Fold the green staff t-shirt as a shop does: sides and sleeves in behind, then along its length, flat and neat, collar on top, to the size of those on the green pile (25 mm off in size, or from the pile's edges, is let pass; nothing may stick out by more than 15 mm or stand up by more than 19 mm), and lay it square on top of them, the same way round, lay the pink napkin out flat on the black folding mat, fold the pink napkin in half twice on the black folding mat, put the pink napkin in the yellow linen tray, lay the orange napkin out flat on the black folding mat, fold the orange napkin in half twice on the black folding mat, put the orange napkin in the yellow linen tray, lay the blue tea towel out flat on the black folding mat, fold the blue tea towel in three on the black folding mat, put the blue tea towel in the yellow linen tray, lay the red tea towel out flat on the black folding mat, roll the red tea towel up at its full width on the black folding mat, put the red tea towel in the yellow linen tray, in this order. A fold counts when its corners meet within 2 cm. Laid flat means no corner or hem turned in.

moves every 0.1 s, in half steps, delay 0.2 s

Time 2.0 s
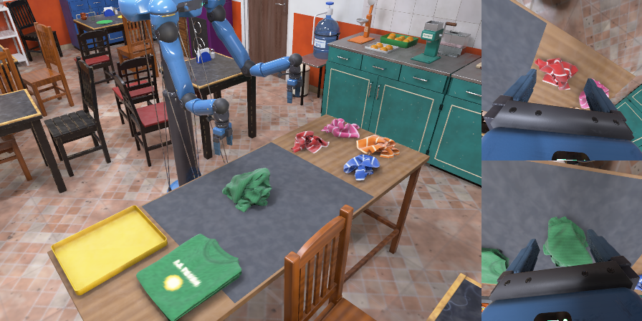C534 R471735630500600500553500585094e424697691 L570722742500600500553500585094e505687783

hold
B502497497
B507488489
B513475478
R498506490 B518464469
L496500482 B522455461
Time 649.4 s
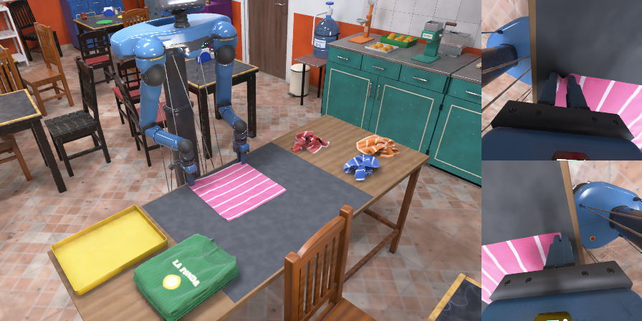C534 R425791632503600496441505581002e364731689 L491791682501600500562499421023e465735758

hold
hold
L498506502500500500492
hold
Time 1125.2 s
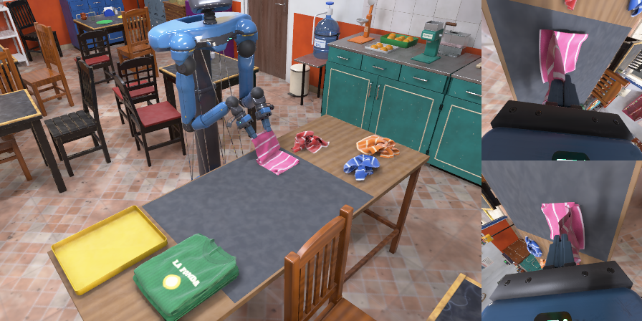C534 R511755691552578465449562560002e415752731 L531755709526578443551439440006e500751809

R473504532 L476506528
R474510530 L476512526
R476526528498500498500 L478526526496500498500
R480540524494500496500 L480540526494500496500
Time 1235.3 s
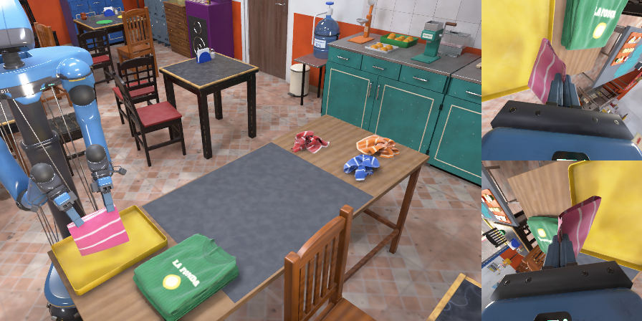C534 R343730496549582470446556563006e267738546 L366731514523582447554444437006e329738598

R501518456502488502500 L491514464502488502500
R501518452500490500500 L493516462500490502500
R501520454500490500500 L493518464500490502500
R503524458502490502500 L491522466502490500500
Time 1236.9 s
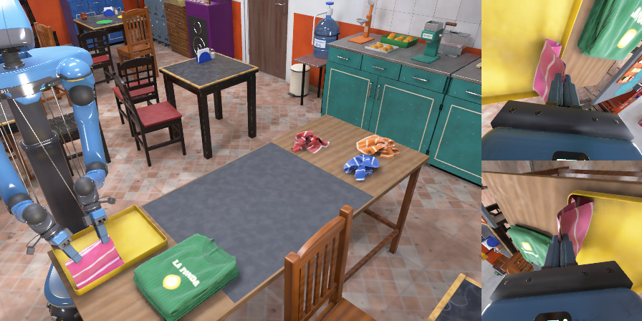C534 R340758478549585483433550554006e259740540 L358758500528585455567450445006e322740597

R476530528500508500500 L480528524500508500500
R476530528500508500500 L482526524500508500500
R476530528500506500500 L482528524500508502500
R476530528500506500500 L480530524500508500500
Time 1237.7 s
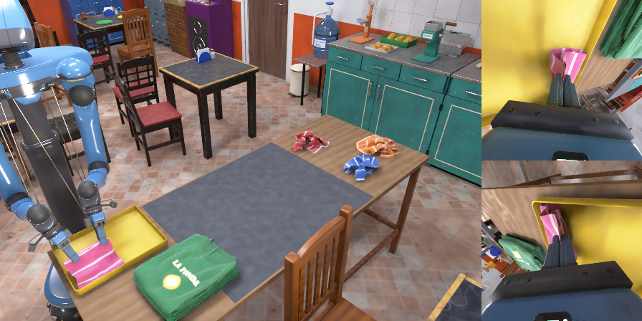C534 R329772491547585477439550562006e246748555 L350771511522585452560450438006e317747612

R473528532498508498500 L478530526498508498500
R471526532 L478528526498508500500
R471526534500504498500 L474526530
R471526534498502498500 L473524532498502498500
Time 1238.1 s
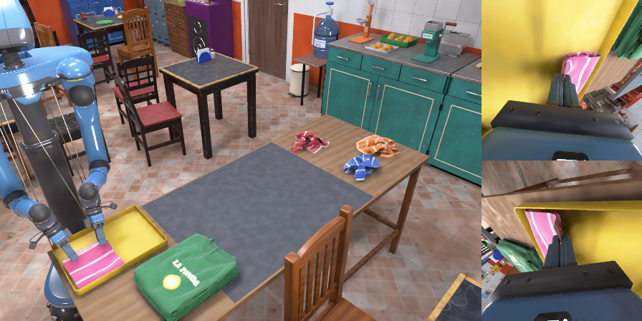C534 R323778498546585473444551565006e238751563 L345778516520585451556449435006e315749621

R476522530 L478520530
R482514522 L482516524
R490508512 L490508512
hold
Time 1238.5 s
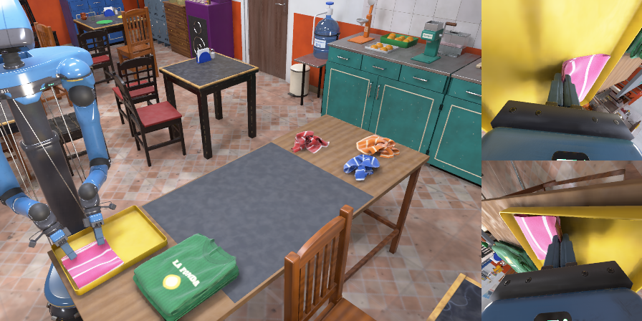C534 R317784505547584472445553565006e229752571 L340784523520584449554447434006e312751630

L500500500500500500500
hold
hold
hold
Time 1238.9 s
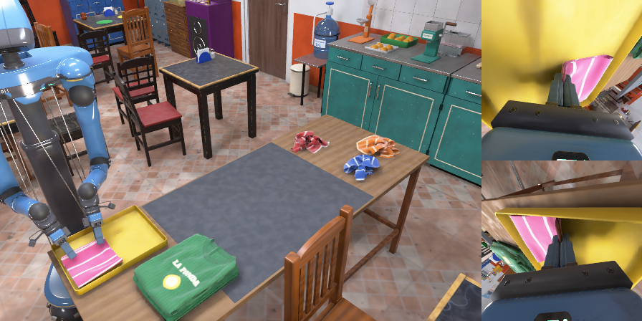C534 R316785506547584472445552565006e228752572 L339785525520584449554447435006e312751632

L500500500
hold
hold
hold
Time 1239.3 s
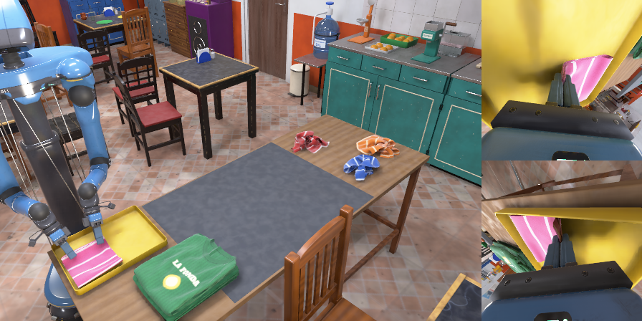C534 R316785506547584472445552565006e228752572 L338785525520584449554447435006e312751632

hold
hold
hold
hold
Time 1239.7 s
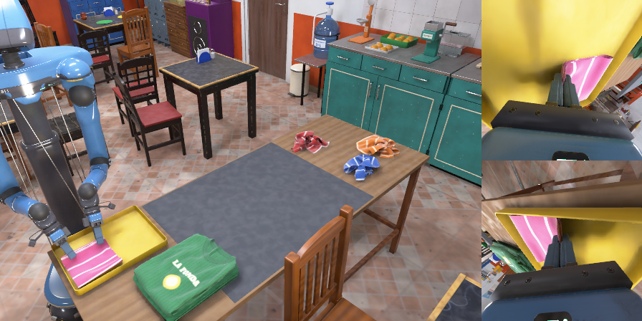C534 R316785506547584472445553565006e228752572 L338785525520584449554447435006e312751632

hold
hold
hold
hold
hold
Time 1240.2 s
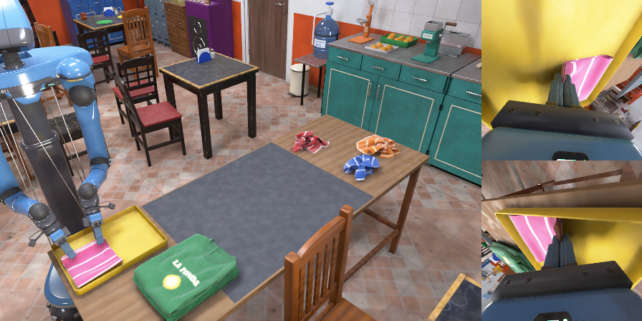C534 R316785506547584472445552565006e228752572 L338785525520584449554447435006e312751632

hold
hold
hold
hold
hold
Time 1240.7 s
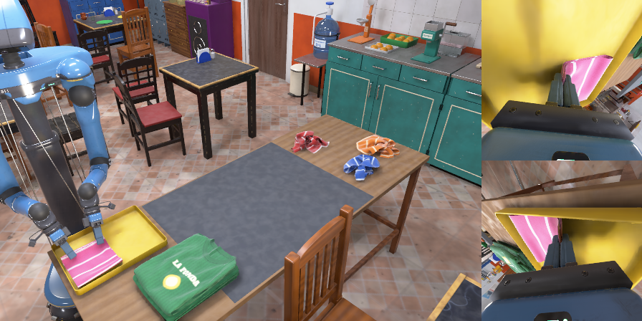C534 R316785506547584472445552565006e228752572 L338785525520584449554447435006e312751632

hold
hold
hold
hold
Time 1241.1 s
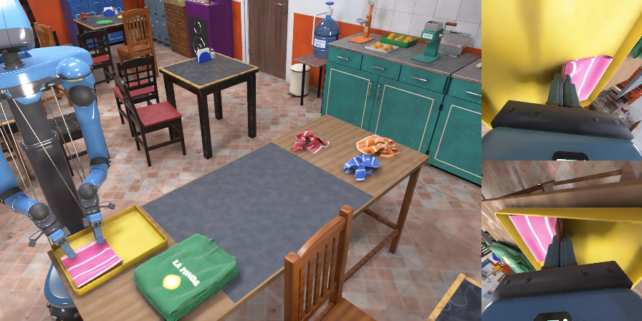C534 R316785506547584472445552565006e228752572 L338785525520584449554447435006e312751632

hold
hold
hold
hold
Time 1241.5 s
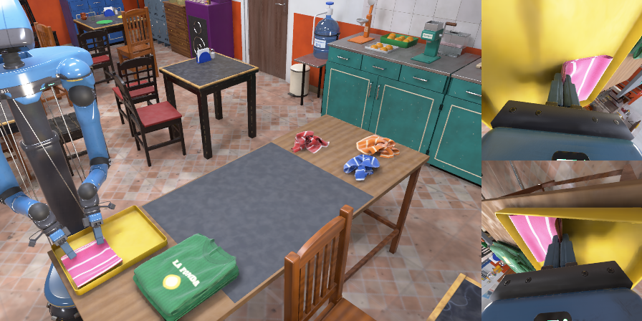C534 R316785506547584472445552565006e228752572 L338785525520584449554447435006e312751632

hold
hold
hold
hold
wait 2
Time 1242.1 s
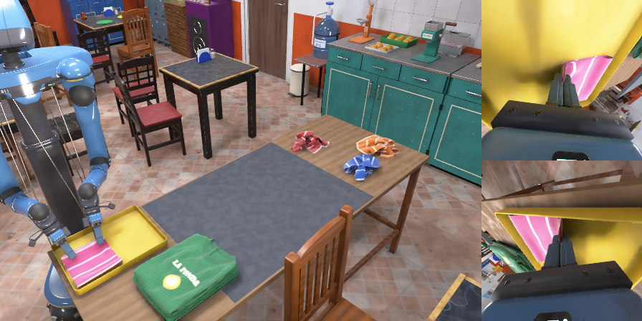C534 R316785506547584472445552565006e228752572 L338785525520584449554447435006e312751632

hold
hold
hold
hold
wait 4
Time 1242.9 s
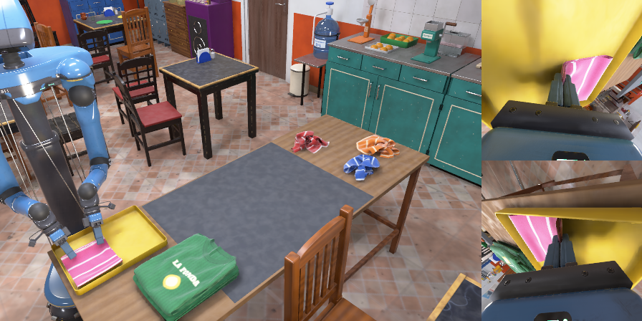C534 R316785506547584472445552565006e228752572 L338785525520584449554447435006e312751632

hold
hold
hold
hold
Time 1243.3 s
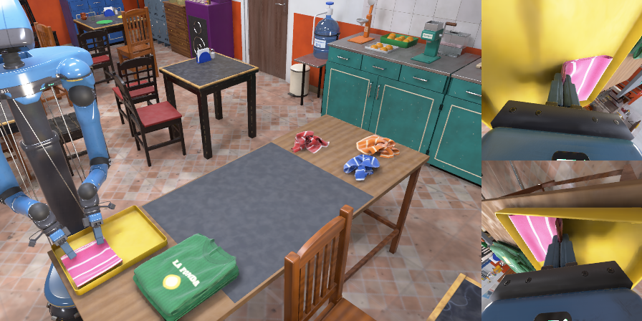C534 R316785506547584472445552565006e228752572 L338785525520584449554447435006e312751632

hold
R498502502494500494500 L498502502494500494500
R496502502488500490500 L496504504488500490500
R496502504484500488500 L496504506486500488500
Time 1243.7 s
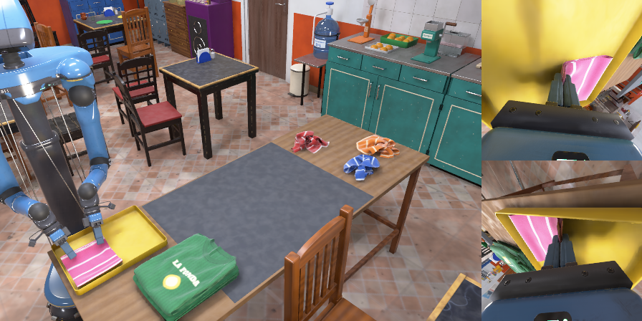C534 R316785506547583471446553565006e228752572 L339785525520583448554446435006e312751632

R496502504486500488515 L496500504486500488503
R498500502492500492503
R500500500498500498512 L500498500496500498512
R502500498 L502498498
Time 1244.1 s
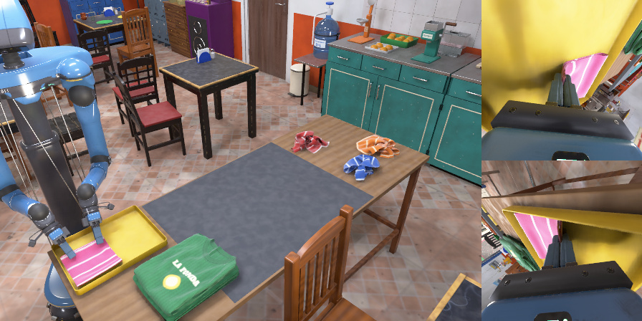C534 R315786507554576463450564559006e221752577 L337786526527576441549436441006e310752638

R504498496500500500505 L502496496500500500520
R504496496 L504494494
R506494496 L506492494
R506494494 L506494496
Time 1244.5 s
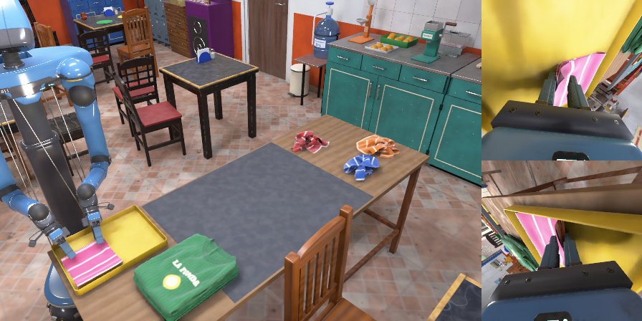C534 R316785506554576463451564559022e221752577 L338785525527575440549436441026e310752639

R504496496 L504496496
R502496498 L502498498
R502496498 L502496500
hold
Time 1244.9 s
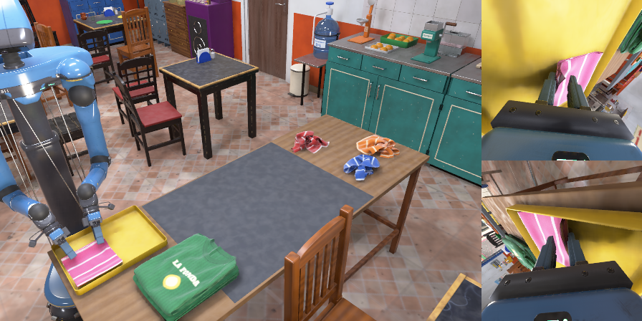C534 R317784506554576463451564559026e223752576 L339784524527575440549436441026e310752637

hold
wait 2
R496500504 L496500502
R494500508 L494500508
R490498512 L490498514
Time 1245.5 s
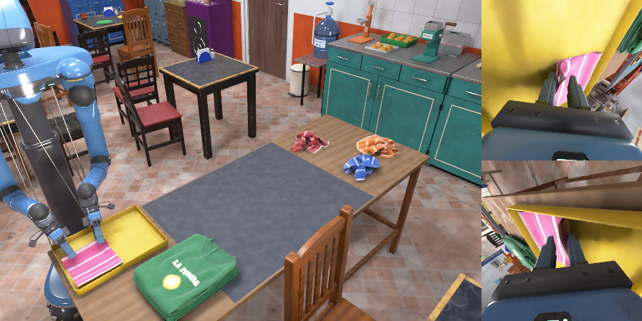C534 R317784505554576463451564559026e223752576 L339784524527575440549436441026e311752637

R486496516 L486498518
R484496518 L484498518
R482496520 L484494518
R482494522 L482492522
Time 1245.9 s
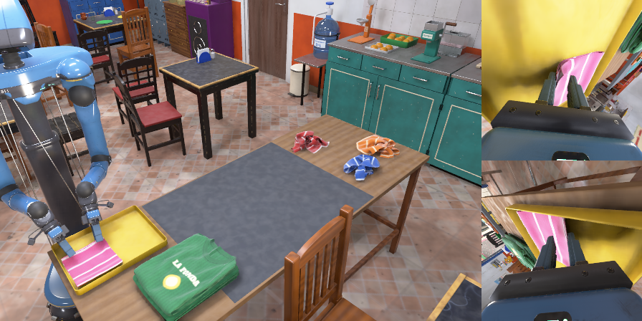C534 R315784508554576463451564559026e220752578 L337783527527575440549436441026e310752640

R482492522 L482492522
R484490520 L484492520
R486492516 L488490514
L494494508
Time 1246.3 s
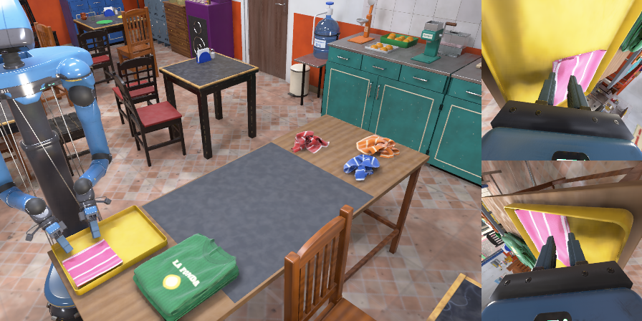C534 R311782513554576463451564559026e216751581 L333782532527575440549436441026e309752645

R498498502
hold
R500500500
R500496498500500500504 L502494500500500502504
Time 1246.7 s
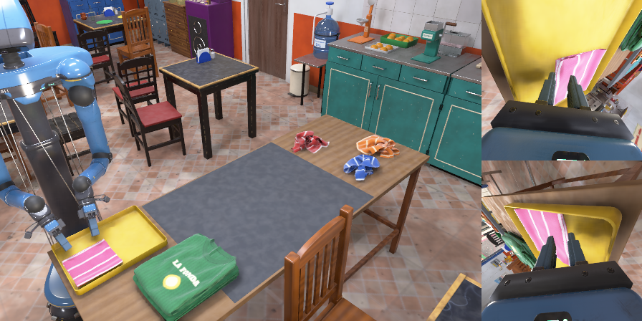C534 R309781514554576463451564559026e213750582 L332781533527575440549436441026e309752647

R500472490504500504500 L512470496506500506500
R498444482508500508500 L528442492512500508500
R500430472510500508500 L542428489514500510500
R499432468510502508500 L552432487514500512500
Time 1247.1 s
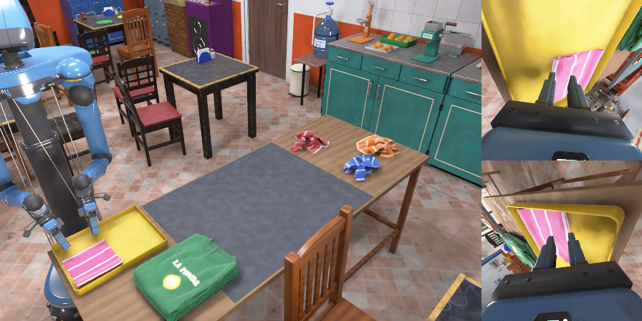C534 R309777513553577465449562560026e215751581 L333776533525578443551439439026e309752644

R494448470508502510500 L560456489516502508500
R488468474504502510500 L568482497518506502500
R484480476502504510500 L576496505518508500500
R482482478500506510500 L586498511518508500500
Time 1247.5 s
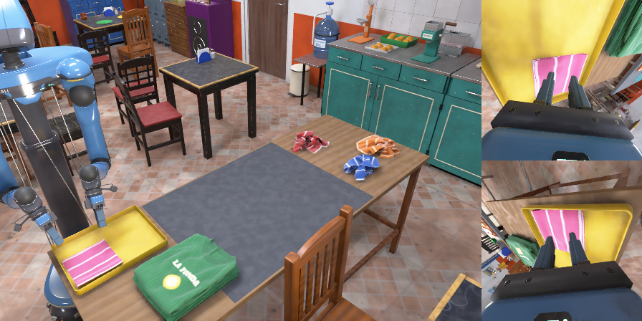C534 R308764507547583469446555564030e226752573 L346765530519585452553450432030e313751629

R482484476500504510500 L594496516518508498500
R482488476502504510500 L596496516518508498500
R482490476502504510500 L592498517518506500500
R484490480500504510500 L588500519518506500500
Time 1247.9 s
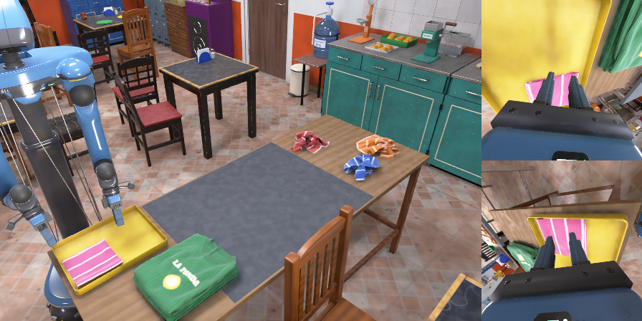C534 R304761501540586468444550566030e231752568 L365764533516591463548460422030e321748618

R484492484500504510500 L580500519518508500500
R486494486500504510500 L568500517518508500500
R488496488500504510500 L548502515518506498500
R492498494502504508500 L528502510518506498500
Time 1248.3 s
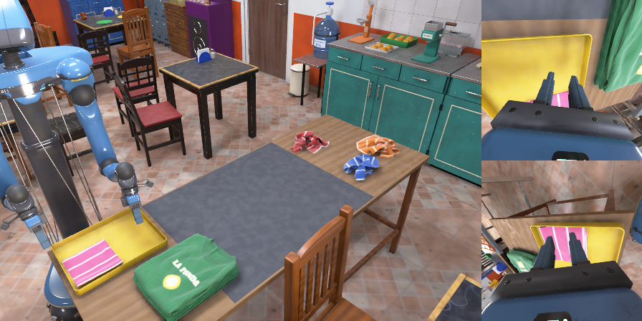C534 R300759497532589468443546568030e235751564 L384764536513596475544471415030e332743610

L512500506512504500500
R498500500
hold
hold
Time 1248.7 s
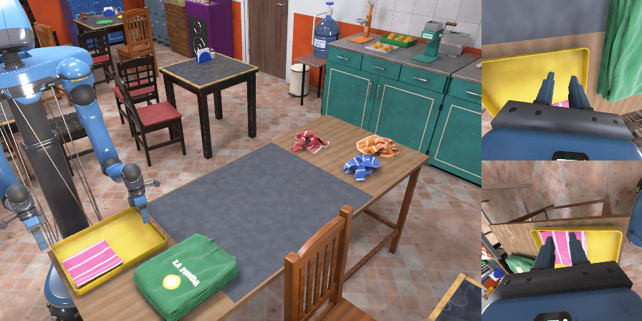C534 R299758496528591468442542570030e237751562 L389765538513598484540480411030e337740606

R500498500
B500502500
B501505500
B501509500
